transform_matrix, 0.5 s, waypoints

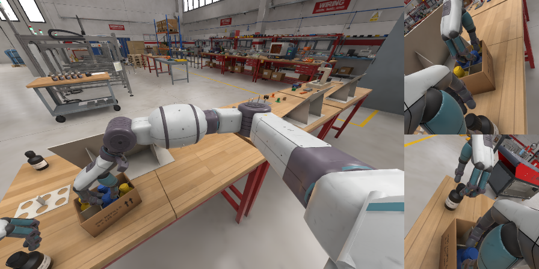R 615 78 967, 1 0 -100, 21 98 0, 21, tips 21 37 153, 30 78 154, 6 78 154. L 559 283 964, 0 0 -100, -58 81 0, 42, tips 22 -27 153, 30 -90 154, 6 -89 154. Base. Head -34 34. Camera 208 -50 1411, 68 -46 -57, -56 -83 0
right matrix: -0.977 0.215 0.006 0.615 0.215 0.977 -0.002 0.078 -0.006 0.000 -1.000 0.967; gripper: 0.021; thumb: 0.021 0.037 0.153; index: 0.030 0.078 0.154; middle: 0.006 0.078 0.154
left matrix: -0.813 -0.582 0.000 0.559 -0.582 0.813 -0.003 0.283 0.002 -0.002 -1.000 0.964; gripper: 0.042; thumb: 0.022 -0.027 0.153; index: 0.030 -0.090 0.154; middle: 0.006 -0.089 0.154
base: 0.000 0.000 0.000
head: -0.599 0.602

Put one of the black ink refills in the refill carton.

right matrix: -0.977 0.215 -0.001 0.615 0.215 0.977 0.002 0.078 0.002 0.002 -1.000 0.964; gripper: 0.023; thumb: 0.021 0.036 0.153; index: 0.030 0.079 0.154; middle: 0.006 0.079 0.154
left matrix: -0.818 -0.575 0.003 0.559 -0.575 0.818 -0.003 0.283 0.000 -0.004 -1.000 0.964; gripper: 0.026; thumb: 0.022 -0.035 0.153; index: 0.030 -0.080 0.154; middle: 0.006 -0.082 0.154
base: 0.001 0.000 0.000
